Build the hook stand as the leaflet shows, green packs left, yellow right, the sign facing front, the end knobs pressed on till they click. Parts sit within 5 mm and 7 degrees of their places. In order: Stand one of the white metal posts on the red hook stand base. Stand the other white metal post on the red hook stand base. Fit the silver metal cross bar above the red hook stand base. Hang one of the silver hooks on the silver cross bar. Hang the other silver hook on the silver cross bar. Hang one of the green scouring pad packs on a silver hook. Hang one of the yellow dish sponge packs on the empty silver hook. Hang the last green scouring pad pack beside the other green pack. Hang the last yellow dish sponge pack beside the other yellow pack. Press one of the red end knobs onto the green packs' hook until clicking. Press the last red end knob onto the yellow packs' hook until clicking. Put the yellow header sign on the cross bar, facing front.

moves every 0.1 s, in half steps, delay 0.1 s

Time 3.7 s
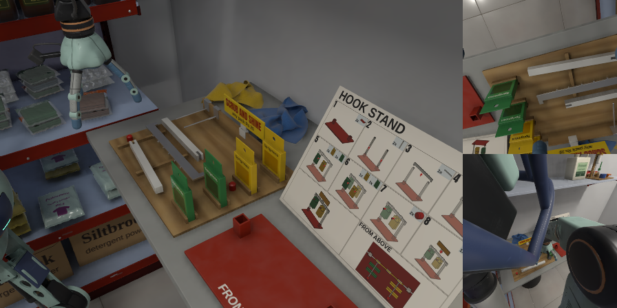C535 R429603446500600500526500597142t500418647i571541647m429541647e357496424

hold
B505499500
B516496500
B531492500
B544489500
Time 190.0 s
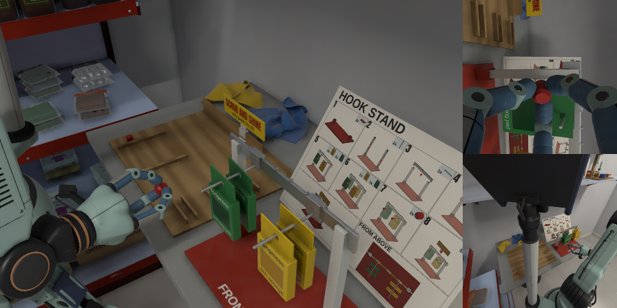C535 R467617387560521578559423476013t500487647i515507647m490510647e418520362

R516494477528526504500
R521498481528524504500
R521498483528524504500
R523498484530524504500
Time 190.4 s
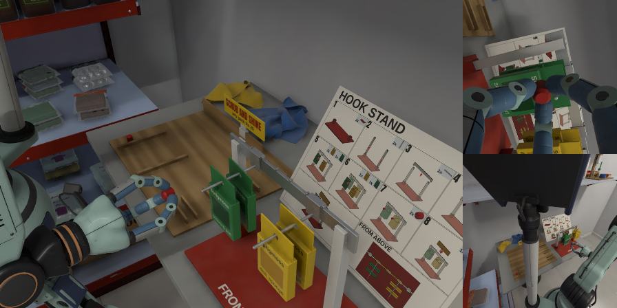C535 R470615382573508568554433450013t500487647i515507647m490510647e419525357

R523498486528522504500
R524500492524518502500
R520500497516512501500
R518500503508508501500
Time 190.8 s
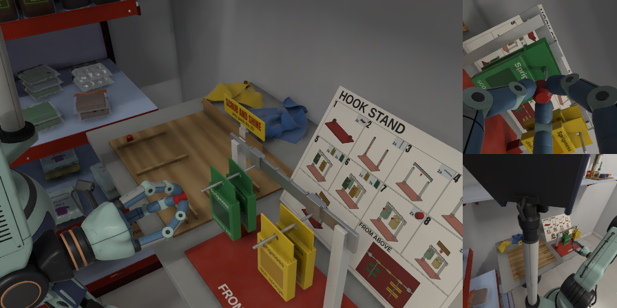C535 R476615379583497556547447429013t500487647i515507647m490510647e423530355

R517498507504504502500
R513498507502502500500
R508500505
R504500502
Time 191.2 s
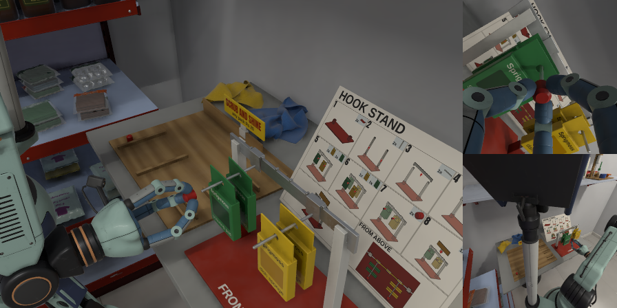C535 R479614380585496553544450425013t500487647i515507647m490510647e425531357

hold
hold
R502500500500500498500
R504500502502500498500
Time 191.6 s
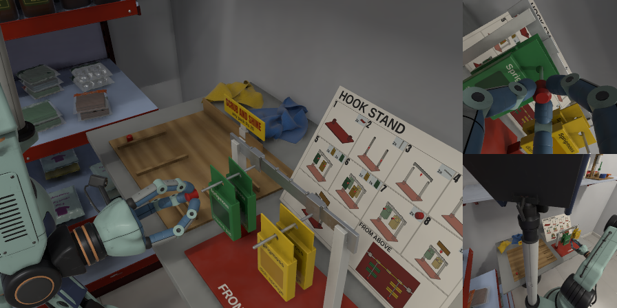C535 R480614380585495553544450425013t500487647i515507647m490510647e426531357

R506500504
R506500504
R506500504
hold
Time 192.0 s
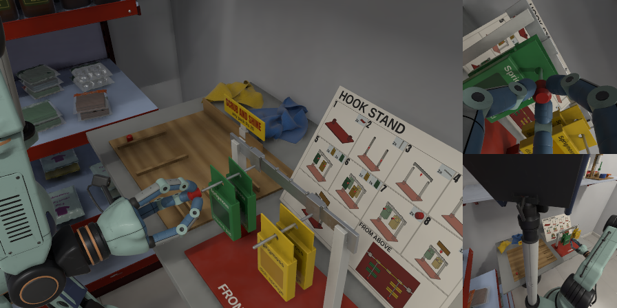C535 R481614381585494553544451425013t500487646i515507647m490510647e427531357

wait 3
R502500502
R504500502
R504500502
R504498502
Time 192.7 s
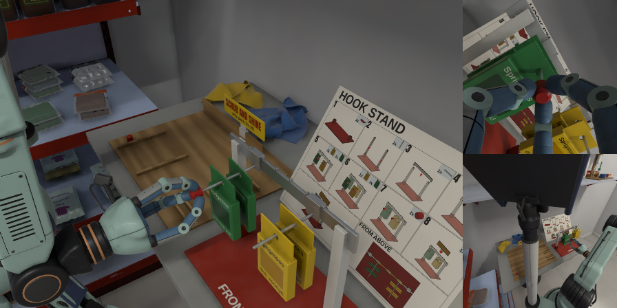C535 R482614381585494553544451425013t500487646i515507647m490510647e427531358

R504500502
R506500502
R506502502
R504502504
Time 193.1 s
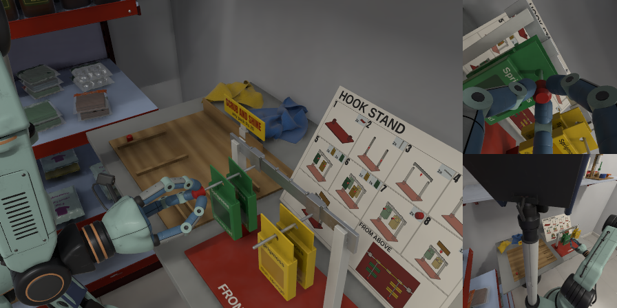C535 R483614382585494553544450425013t500487646i515507647m490510647e428531359

hold
hold
hold
R502498500
